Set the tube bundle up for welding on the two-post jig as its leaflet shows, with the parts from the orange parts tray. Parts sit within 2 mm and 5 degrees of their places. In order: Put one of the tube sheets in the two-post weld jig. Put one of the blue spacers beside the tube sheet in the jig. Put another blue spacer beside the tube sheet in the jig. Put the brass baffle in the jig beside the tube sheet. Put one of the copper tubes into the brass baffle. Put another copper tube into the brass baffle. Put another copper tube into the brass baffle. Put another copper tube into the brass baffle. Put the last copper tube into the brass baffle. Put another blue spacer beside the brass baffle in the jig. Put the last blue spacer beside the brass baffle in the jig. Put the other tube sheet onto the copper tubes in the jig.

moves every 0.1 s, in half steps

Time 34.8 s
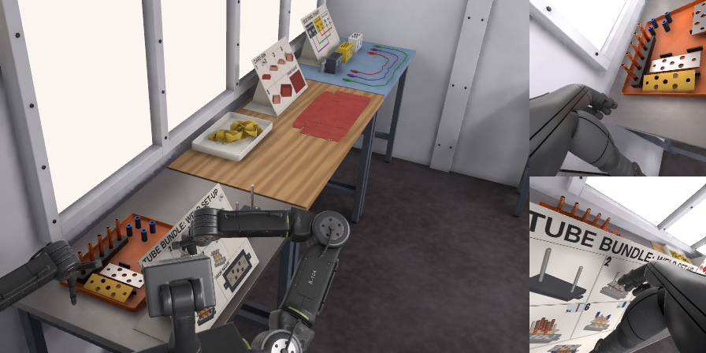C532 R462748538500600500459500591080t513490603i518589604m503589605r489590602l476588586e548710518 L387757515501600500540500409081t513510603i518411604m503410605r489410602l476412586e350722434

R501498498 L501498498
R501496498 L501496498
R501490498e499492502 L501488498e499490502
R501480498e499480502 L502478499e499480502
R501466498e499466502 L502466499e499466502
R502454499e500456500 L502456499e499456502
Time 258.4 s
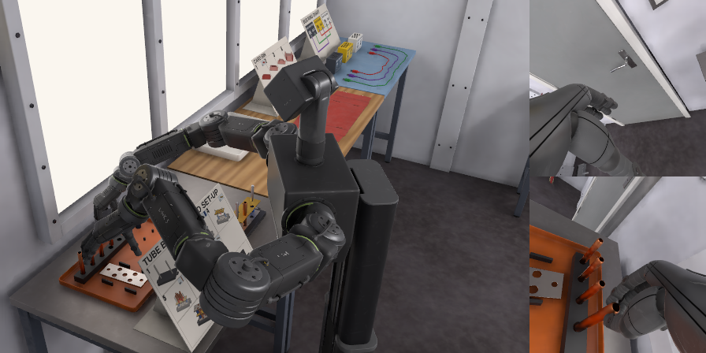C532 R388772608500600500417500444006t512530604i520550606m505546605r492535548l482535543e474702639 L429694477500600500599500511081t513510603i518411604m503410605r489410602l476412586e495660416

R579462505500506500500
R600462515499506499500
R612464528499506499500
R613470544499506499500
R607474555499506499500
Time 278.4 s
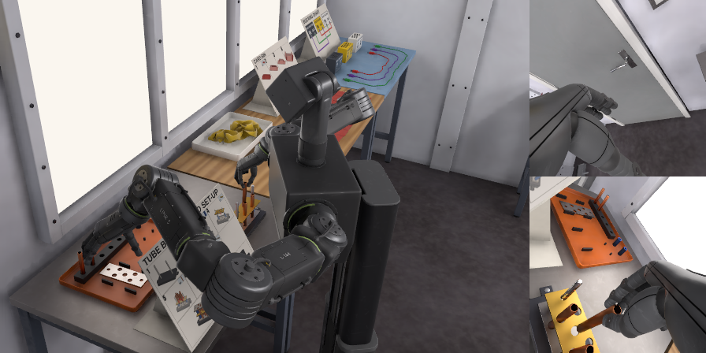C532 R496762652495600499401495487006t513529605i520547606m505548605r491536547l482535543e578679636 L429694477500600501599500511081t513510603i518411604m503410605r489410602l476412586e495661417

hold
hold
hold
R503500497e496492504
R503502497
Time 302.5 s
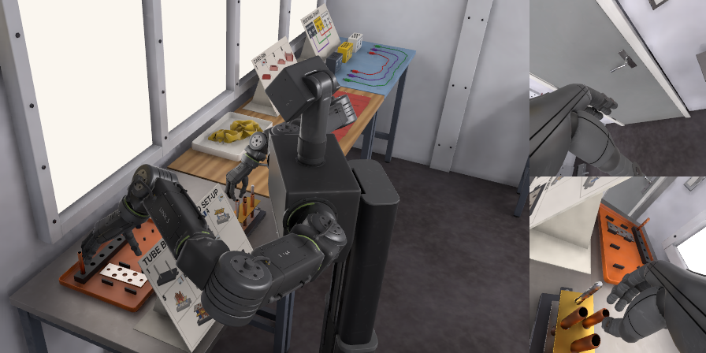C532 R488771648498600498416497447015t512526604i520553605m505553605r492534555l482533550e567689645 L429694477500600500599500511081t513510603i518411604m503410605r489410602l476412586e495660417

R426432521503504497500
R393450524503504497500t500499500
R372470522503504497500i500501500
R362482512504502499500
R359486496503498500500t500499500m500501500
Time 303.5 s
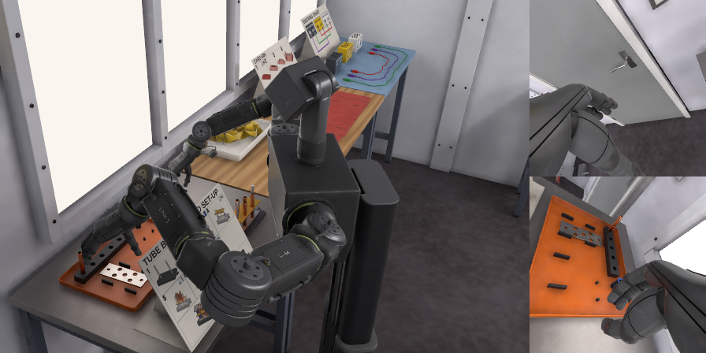C532 R439761644501600500416501446018t512524604i520555605m505555605r492534556l483533550e527686659 L429694477500600500599500511081t513510603i518411604m503410605r489410602l476412586e495660417

R385506411i500501500
R392508404
R397508397t500499500m500501500
R400510394
R404508390500498503500i500501500
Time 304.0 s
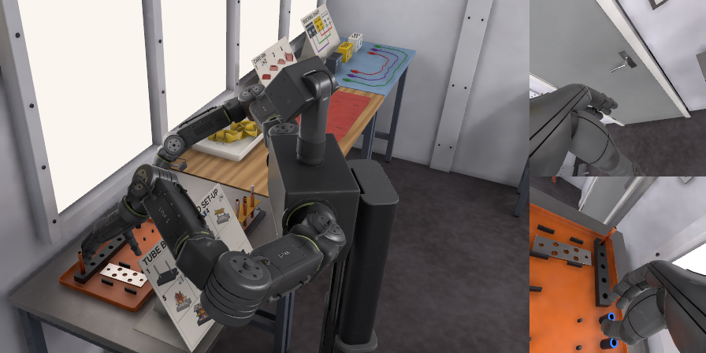C532 R417763625501600500416501446021t512523604i520556605m505556605r492534556l483533550e503688656 L429694477500600500599500511081t513510603i518411604m503410605r489410602l476412586e495660417

R407508387e384510456
R411510383t501499500m500501500
R415510382501498501500
R418508379i500501500
R420510380501496501500
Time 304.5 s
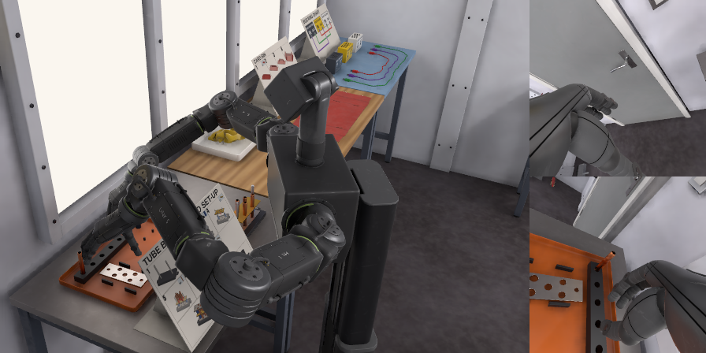C532 R399766602501600500416501445023t513522604i520557605m505557605r492534556l483533550e481690646 L429694477500600500599500511081t513510603i518411604m503410605r489410602l476412586e495660417

R417510383t500499500m500501500
R413514384
R407520393500498503500
R399528403e411540377
R409534424t500499500i500501500m500501500
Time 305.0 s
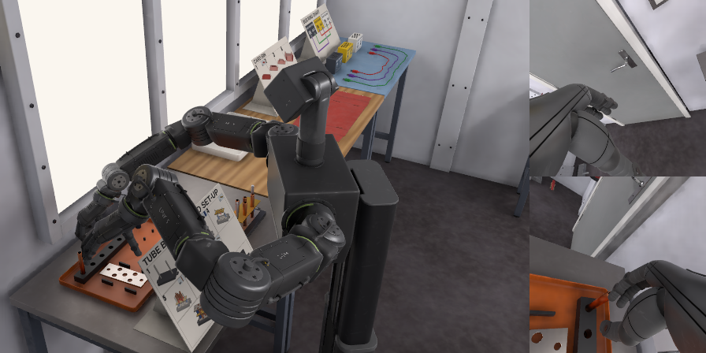C532 R381770581501600499417501444024t513521604i520558605m505558605r492534556l483533550e462695628 L429694477500600500599500511081t513510603i518411604m503410605r489410602l476412586e495660417

R428532447
R456524471
hold
hold
hold
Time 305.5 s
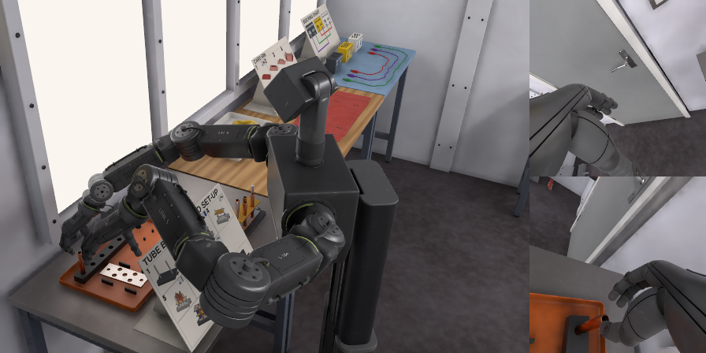C532 R373774576500600499417500444026t513520604i520559605m505559605r492534556l483533550e456701615 L429694477500600501599500511081t513510603i518411604m503410605r489410602l476412586e495660416

R501498501
hold
R501500499i500499500
R503502500
R504508502
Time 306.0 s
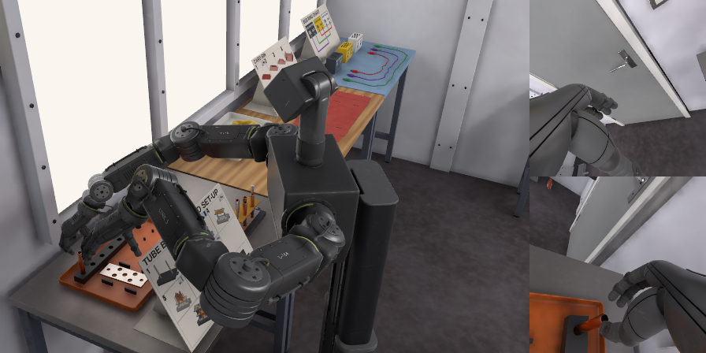C532 R372774576500600500417500444025t513520604i520558605m505559605r492534556l483533550e455701614 L429694477500600501599500511081t513510603i518411604m503410605r489410602l476412586e495660416

R504514502t500504500i499498500m500498500r500500499
R506522503t500501500i499500500m500499500r500499500
R506526503t500503500i500498500m500499500r500500499
R504526504t500499500i501500500r500500501
R506522503
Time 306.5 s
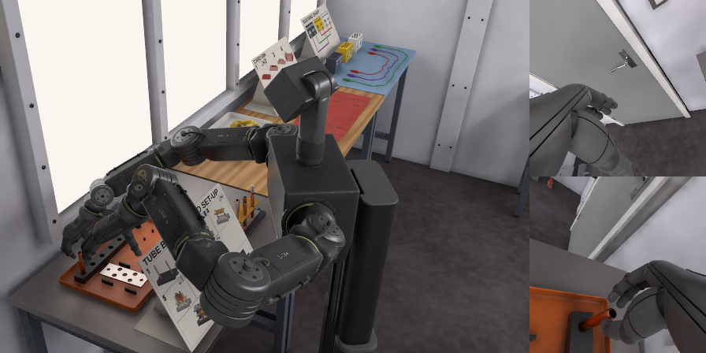C532 R373779576500600500417500444022t513522604i520556605m505558605r492534555l483533550e456704613 L429694477500600501599500511081t513510603i518411604m503410605r489410602l476412586e495660416

R504516504i500501500
hold
R503502500
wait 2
Rt500502500i500497500m500498500
Rt500504500i500494500m500496500
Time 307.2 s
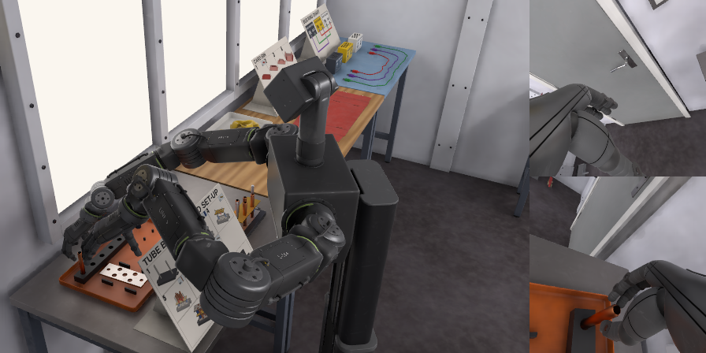C532 R373781577500600500417500444023t513522604i520557605m505557605r492534556l483533550e456706612 L429694477500600501599500511081t513510603i518411604m503410605r489410602l476412586e495660416

Rm500496500
Rt500503500i500494499m500496500
Rt500503500i500494499m500496500
Ri500495500m500496500
Rt500503500m500495500
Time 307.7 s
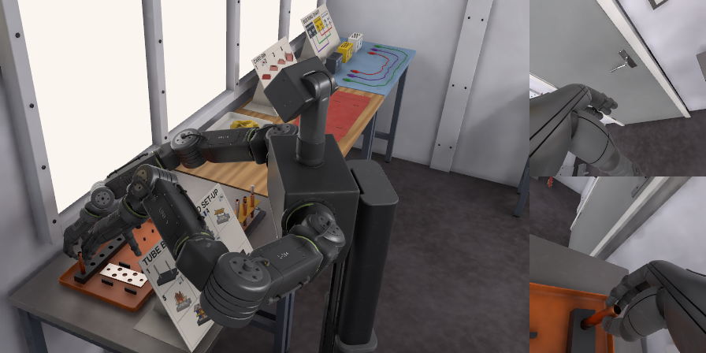C532 R373781577500600500417500444011t513526604i520548605m505551605r492534556l483533550e456706612 L429694477500600501599500511081t513510603i518411604m503410605r489410602l476412586e495660416

Rt500498500i500501500m500495500
Rm500495500
Rt500503499i499498499m500500499r500500499
Rt501511498i499495499m500500499r500500498l500500498
Rt500508498i499496499m500501499r500500497
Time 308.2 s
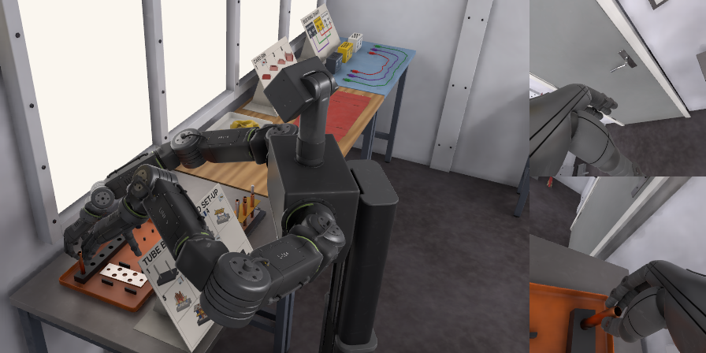C532 R373781577500600500417500444009t513526604i520547605m505549605r492534555l482533550e456706612 L429694477500600501599500511081t513510603i518411604m503410605r489410602l476412586e495660416

Rt500504499l500500498
Rt500504499i499496499m500497499r500500498l500500498
Rr500500498l500500498
Rt501505499r500500498
Rr500500498l500501498
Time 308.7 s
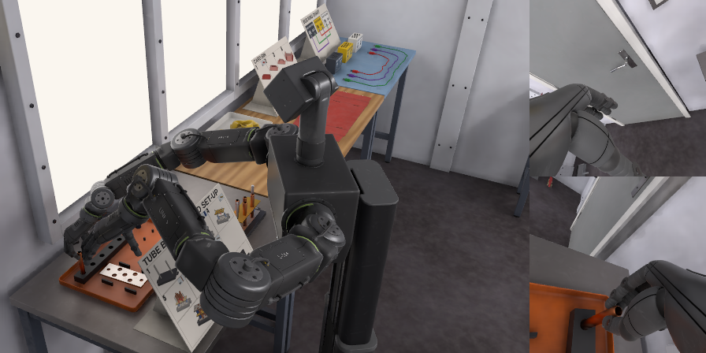C532 R373781577500600500417500444008t513527604i520546605m506548605r492534551l482533546e456706612 L429694477500600501599500511081t513510603i518411604m503410605r489410602l476412586e495660416

R506496500r500501498
hold
hold
hold
hold
R503486500
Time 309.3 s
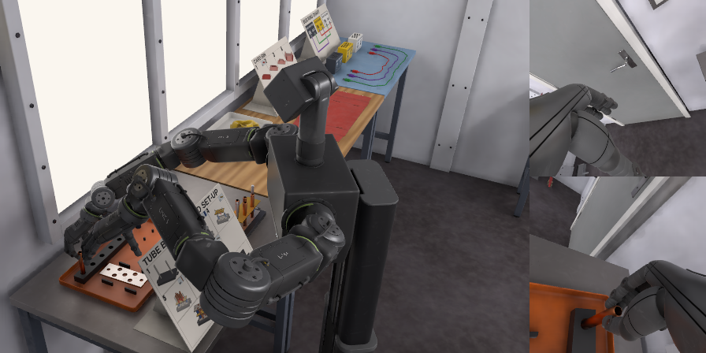C532 R373780577500600500417500444008t513527604i520546605m506548605r492535550l482534545e456706613 L429694477500600501599500511081t513510603i518411604m503410605r489410602l476412586e495660416

R504476502
R504466502
R504464502
R504462499t501506498
R506462500t501507498r500501499
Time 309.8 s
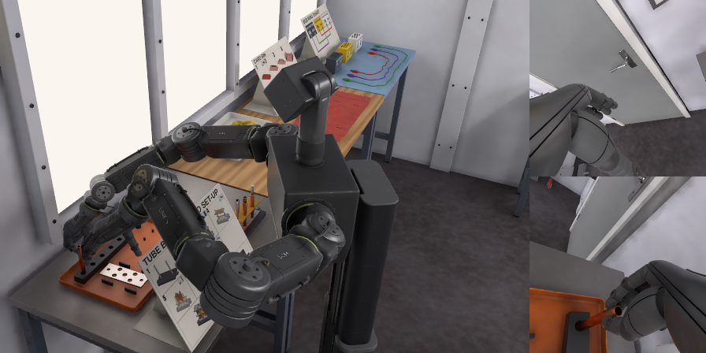C532 R373774577500600500417500444008t513527604i520546605m506549605r492535550l482534545e456702615 L429694477500600501599500511081t513510603i518411604m503410605r489410602l476412586e495660416

R520462498t501508498i499496499l500500499e504466521
R540464498500502500500i499495498m499497498r500501498
R569460503500504500500t501508498m499496498l500501498
R593460514500506500500
R605462538500506500500
